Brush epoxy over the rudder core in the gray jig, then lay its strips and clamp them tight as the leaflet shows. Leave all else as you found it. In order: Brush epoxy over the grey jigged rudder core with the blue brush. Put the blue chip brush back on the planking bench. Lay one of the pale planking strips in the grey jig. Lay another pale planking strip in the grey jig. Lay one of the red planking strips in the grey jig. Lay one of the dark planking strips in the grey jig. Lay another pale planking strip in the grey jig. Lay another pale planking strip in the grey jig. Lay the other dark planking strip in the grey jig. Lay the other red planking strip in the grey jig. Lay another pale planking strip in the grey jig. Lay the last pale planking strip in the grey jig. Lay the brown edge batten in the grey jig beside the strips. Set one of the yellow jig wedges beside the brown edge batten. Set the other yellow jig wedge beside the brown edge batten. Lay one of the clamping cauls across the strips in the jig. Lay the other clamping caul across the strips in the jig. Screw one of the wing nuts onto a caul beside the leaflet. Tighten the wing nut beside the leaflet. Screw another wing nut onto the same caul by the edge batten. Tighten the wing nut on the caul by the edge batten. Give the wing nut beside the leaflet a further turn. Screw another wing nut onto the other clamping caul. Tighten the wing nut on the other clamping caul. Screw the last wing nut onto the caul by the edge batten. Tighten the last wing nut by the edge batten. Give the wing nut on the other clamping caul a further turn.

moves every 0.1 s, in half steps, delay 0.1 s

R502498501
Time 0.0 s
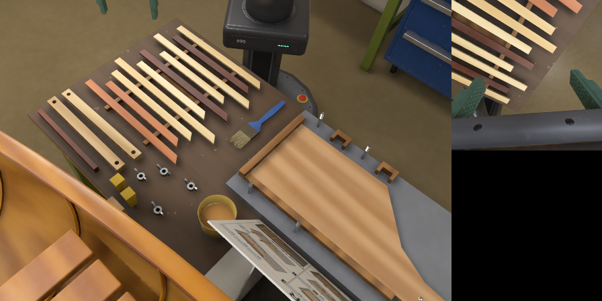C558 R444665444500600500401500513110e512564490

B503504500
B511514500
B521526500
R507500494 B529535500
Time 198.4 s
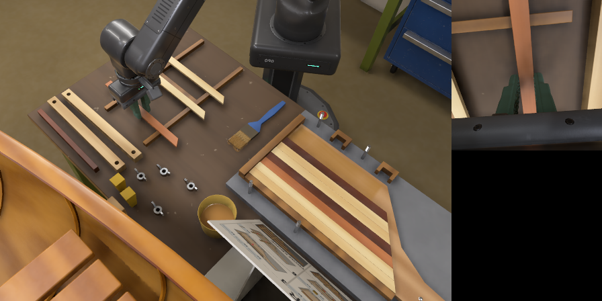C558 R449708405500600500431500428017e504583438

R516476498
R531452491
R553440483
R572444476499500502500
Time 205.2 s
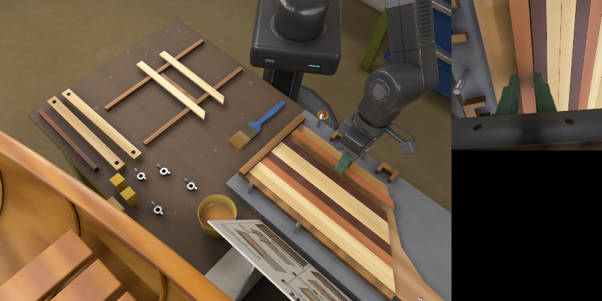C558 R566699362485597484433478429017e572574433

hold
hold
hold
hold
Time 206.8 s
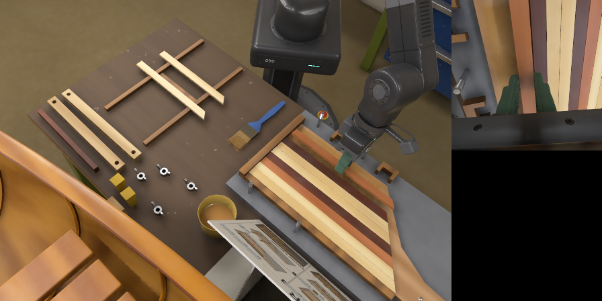C558 R566699362485597484433478429017e572574433

hold
hold
hold
hold
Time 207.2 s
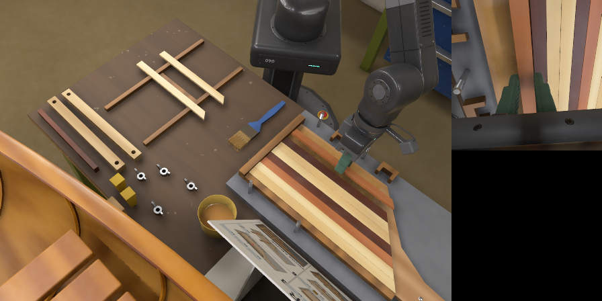C558 R566699362485597484433478429017e572574433

hold
hold
hold
hold
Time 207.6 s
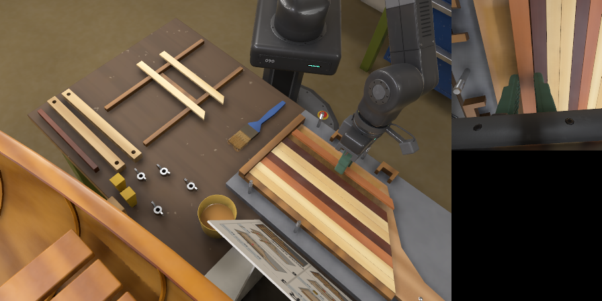C558 R566699362485597484433478429017e572574433

hold
hold
R497510503
R493520506500502500500
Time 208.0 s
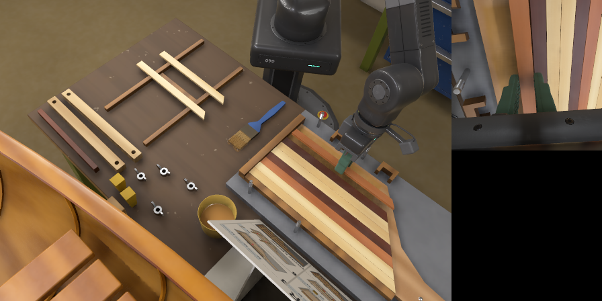C558 R566700362485597484433478429017e572574433

R491516507
R491508507500500500514
R493502504500500500506
R497500503
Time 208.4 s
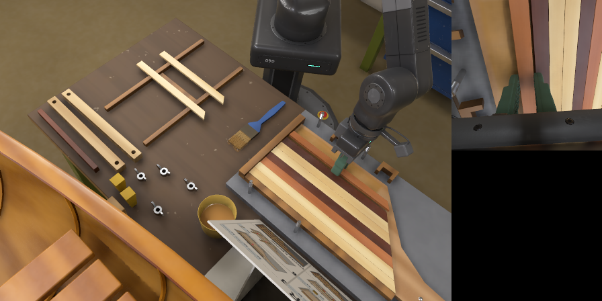C558 R564703363484598484433478430017e572575431

hold
hold
hold
hold
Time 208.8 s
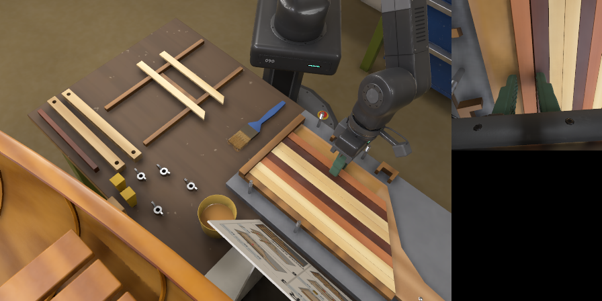C558 R564703363484598484432478430023e572575431

hold
hold
R498498499
R495498497
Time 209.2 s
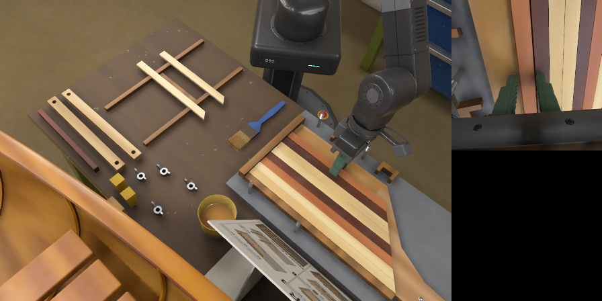C558 R564703363484598484433478430023e572575431

R493500496
R493500498
R499498502
R504496507
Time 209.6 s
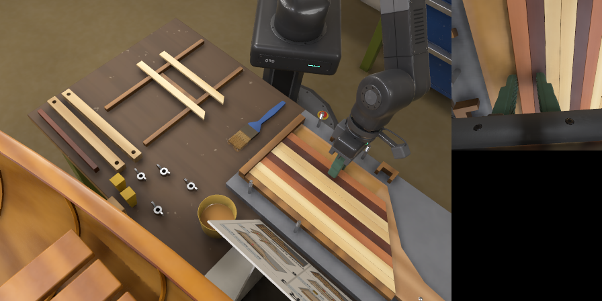C558 R563703362485598484433478430024e571575431

R499482511
R493468512
R491468511
R492476508
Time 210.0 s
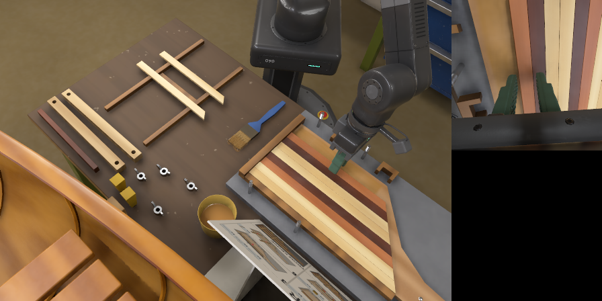C558 R563699364484597484432478430023e570572435

hold
hold
hold
hold
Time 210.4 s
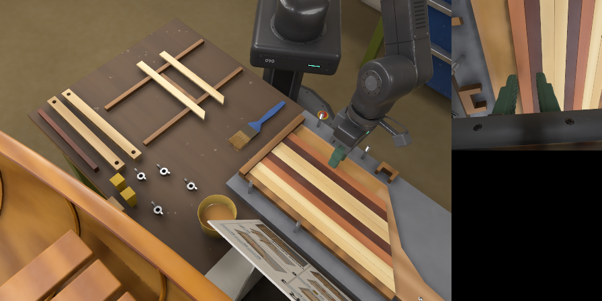C558 R562697365484598484432478430023e570572436

hold
hold
hold
hold
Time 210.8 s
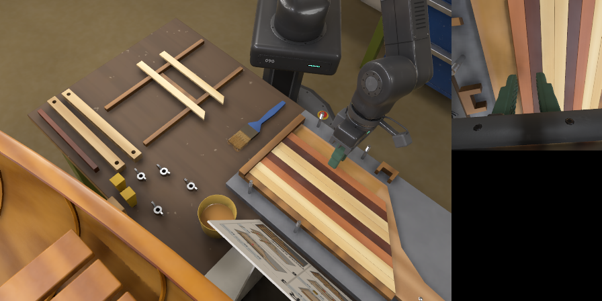C558 R562697365484598484432478430023e570572436

hold
hold
hold
hold
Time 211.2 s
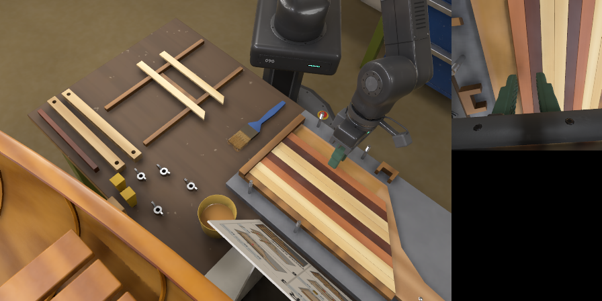C558 R562697365484598484432478430023e570572436

hold
hold
hold
hold
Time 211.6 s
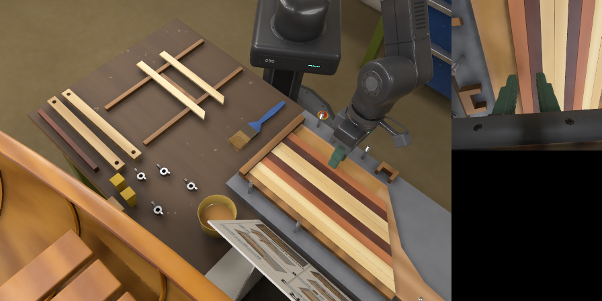C558 R562697365484598484432478430023e570572436

hold
hold
hold
hold
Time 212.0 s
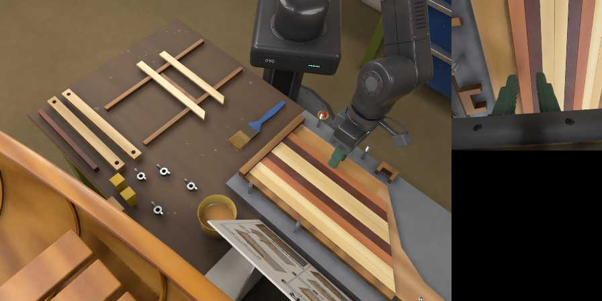C558 R562697365484598484432478430023e570572436

hold
hold
hold
hold
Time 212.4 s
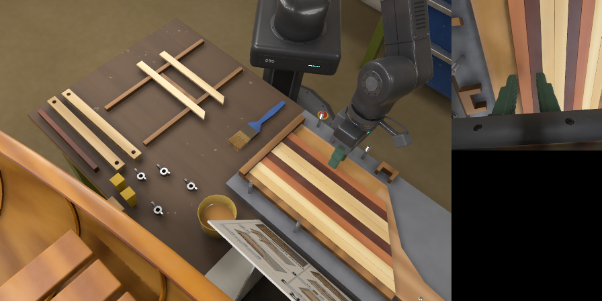C558 R562697365484598484432478430023e570572436

hold
hold
hold
hold
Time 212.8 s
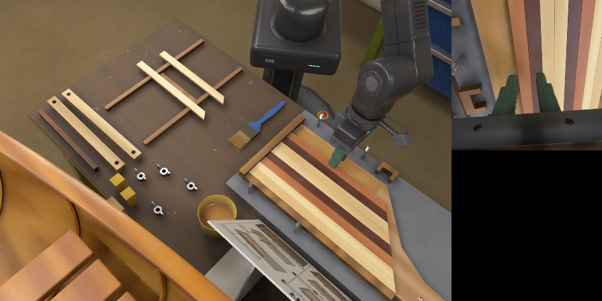C558 R562697365484598484432478430023e570572436

hold
hold
hold
hold
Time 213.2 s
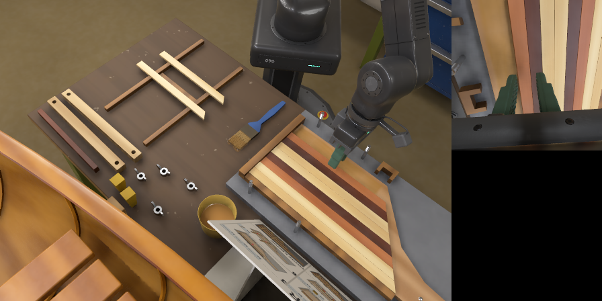C558 R562697365484598484432478430023e570572436

hold
hold
hold
hold
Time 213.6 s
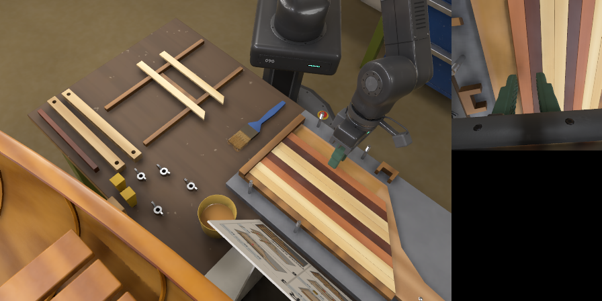C558 R562697365484598484432478430023e570572436

hold
hold
hold
hold
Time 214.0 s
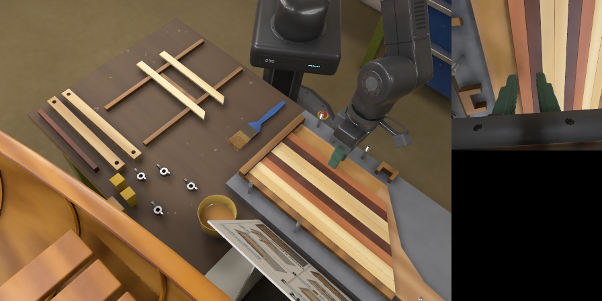C558 R562697365484598484432478430023e570572436

hold
hold
hold
hold
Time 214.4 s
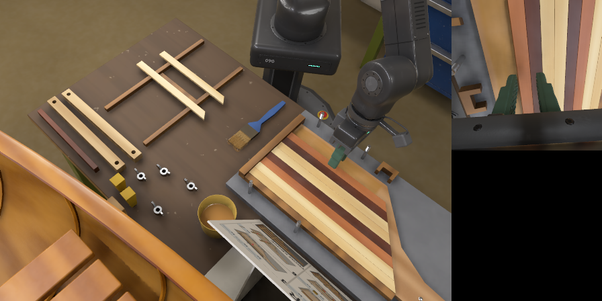C558 R562697365484598484432478430023e570572436

hold
hold
hold
hold
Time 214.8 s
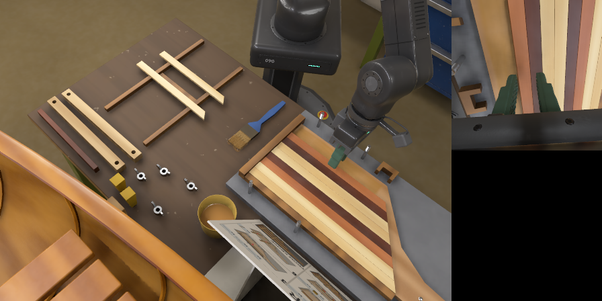C558 R562697365484598484432478430023e570572436

hold
hold
hold
hold
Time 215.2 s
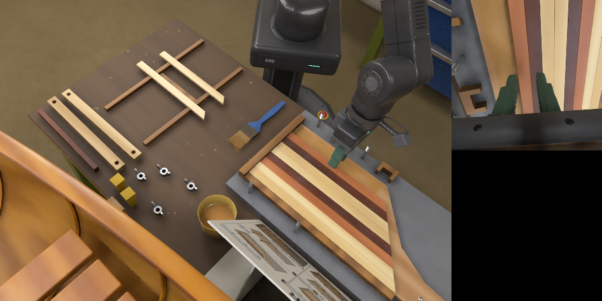C558 R562697365484598484432478430023e570572436

R476498517
R449498533500500500504
R427498545501500498500
R415498553503500495500
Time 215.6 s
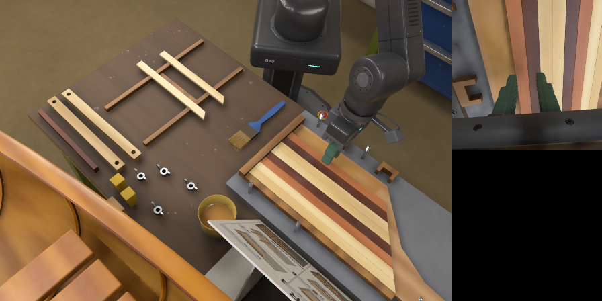C558 R555697369485598484433478430024e565570439

R408498559503500495500
R407498559505500496500
R407500559505500496500
R408500559505500496500
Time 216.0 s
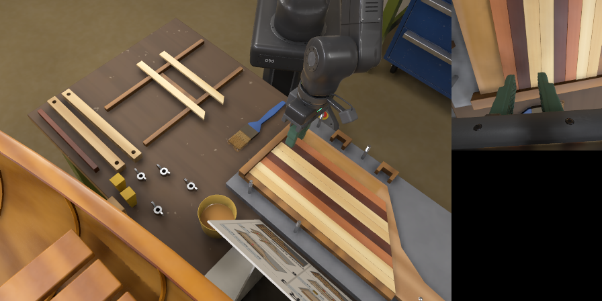C558 R535697381488599488432483429027e555566445

R408500559505500496500
R408498559507500496500
R408498557507500496500
R408500557505500496500
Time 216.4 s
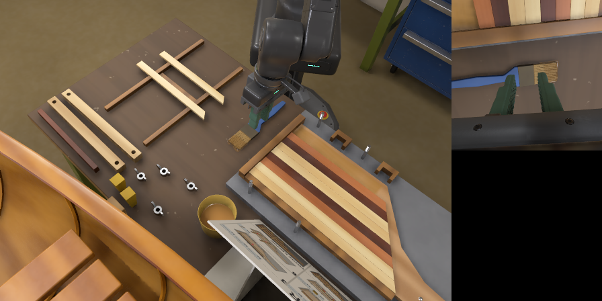C558 R515697394492599491431489428027e545565449

R408500559505500496500
R408498559505500496500
R408500557507500496500
R410502556507500496500
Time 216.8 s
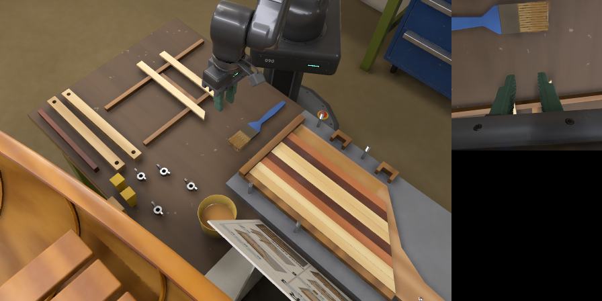C558 R495697407496600495431494428027e534565451

R410508556507500496500
R412514556505500496500
R418522550503500497500
R431528544504500499500
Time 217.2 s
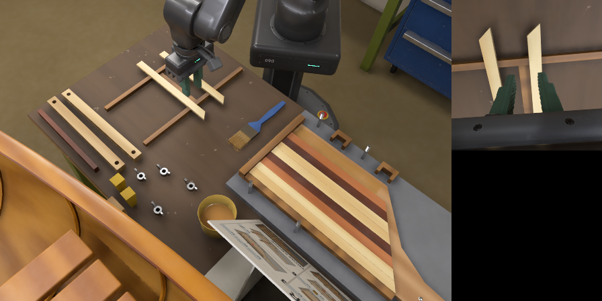C558 R475699419500600498431499427027e522569452

R451526532
R470518519
R488508508
R499502502
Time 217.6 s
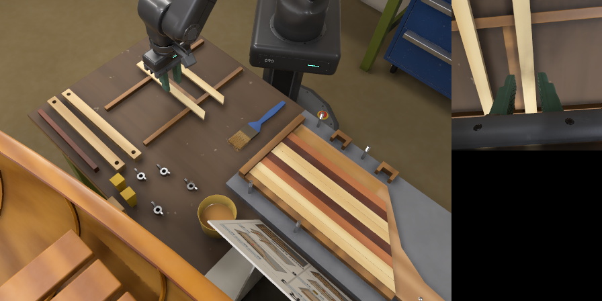C558 R466704425501600500431501427027e515572450

hold
hold
hold
hold
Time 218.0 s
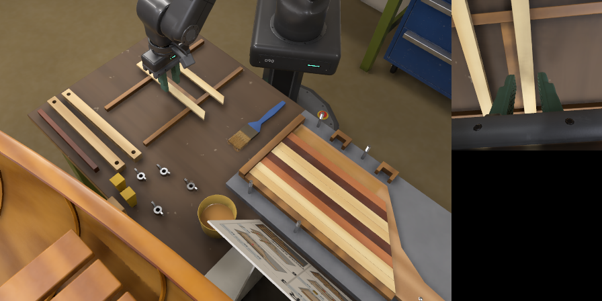C558 R465705425500600500431500427027e515572450

hold
R504500499
hold
R504498501
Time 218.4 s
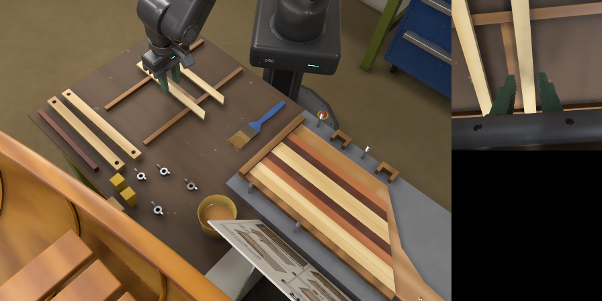C558 R466705424500600500431500427027e515572450

hold
hold
hold
hold
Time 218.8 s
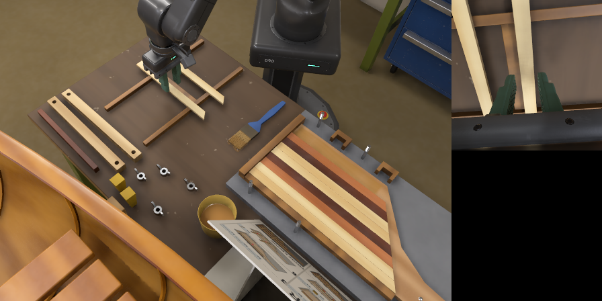C558 R466704424500600500431500427027e515572450

hold
hold
hold
hold
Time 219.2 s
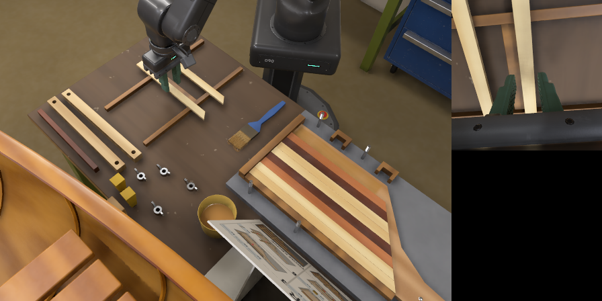C558 R466705424500600500431500427027e515572450

hold
hold
hold
hold
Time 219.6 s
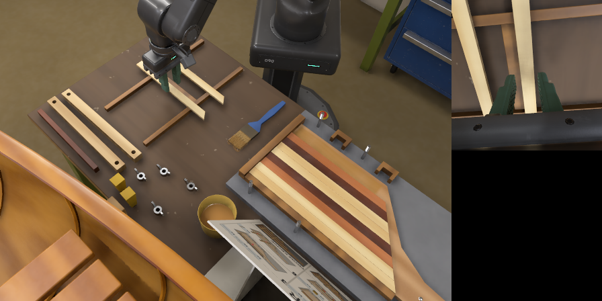C558 R466705424500600500431500427027e515572450

hold
hold
hold
hold
